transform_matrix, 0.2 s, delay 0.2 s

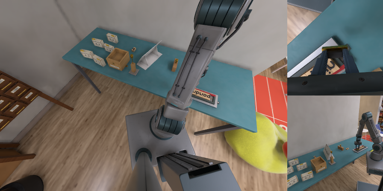R 305 -262 99, 1 0 -100, 94 34 1, 31. Base. Head -12 63. Camera -15 137 746, 44 -9 -89, -21 -98 0
matrix: -0.340 0.940 0.008 0.305 0.940 0.340 0.002 -0.262 -0.001 0.008 -1.000 0.099; gripper: 0.031
base: 0.000 0.000 0.000
head: -0.211 1.101

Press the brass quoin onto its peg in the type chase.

matrix: 0.144 0.989 0.040 0.250 0.989 -0.143 -0.026 -0.376 -0.020 0.044 -0.999 0.101; gripper: 0.020
head: -0.209 1.098
